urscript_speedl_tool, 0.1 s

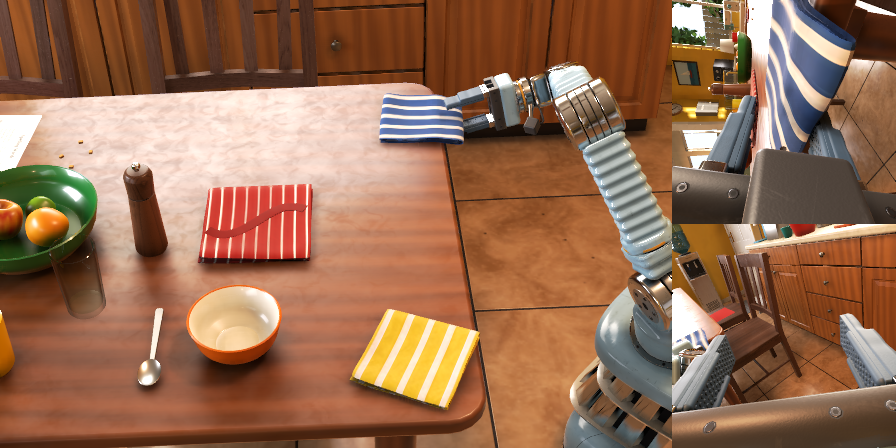R 686 995 1852, -83 7 55, 55 8 83, 94. L 183 1180 1722, -97 21 -14, 21 98 -2, 50. Camera 1195, -3 64 77, 100 4 0

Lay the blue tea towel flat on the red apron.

speedl(in_tool([0.000, 0.000, 0.000, 0.00, 0.00, 0.00]), a=5) # right
rq_move(0) # right
speedl(in_tool([0.000, 0.000, 0.000, 0.00, 0.00, 0.00]), a=5) # left
rq_move(119) # left
